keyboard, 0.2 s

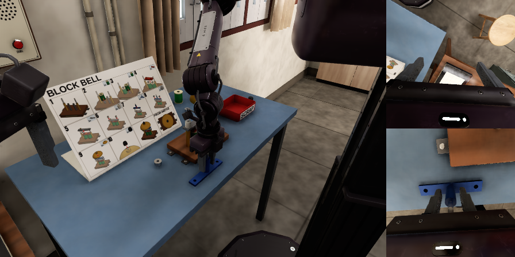R 43 525 585, 0 100 0, 65 0 76, 37. L -220 225 205, 0 100 0, -29 0 -96, 110. Base. Camera 1382, 0 56 83, 100 0 0

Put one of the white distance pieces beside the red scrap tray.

R> a1 r20
